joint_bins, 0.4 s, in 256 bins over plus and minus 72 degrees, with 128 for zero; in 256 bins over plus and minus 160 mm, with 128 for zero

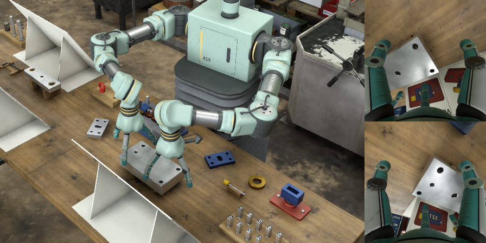R joints 94 16 -91 80 -123 111 127, 554 -55 75, 0 0 -100, 15 99 0, 142, tips 0 -83 147, 71 40 147, -71 41 147. L joints 86 23 -76 78 -140 125 91, 579 128 79, 0 0 -100, 15 99 0, 142, tips 0 82 147, 71 -41 146, -71 -41 147. Torso joints 323. Camera 1532 830 1243, -64 -44 -63, -57 82 1

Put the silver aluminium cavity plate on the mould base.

126 128 128 128 127 127 129 255 128 128 128 128 128 128 128 128 128 126 128 128 129 127 126 129 254 128 128 128 128 128 128 128 128 128 128
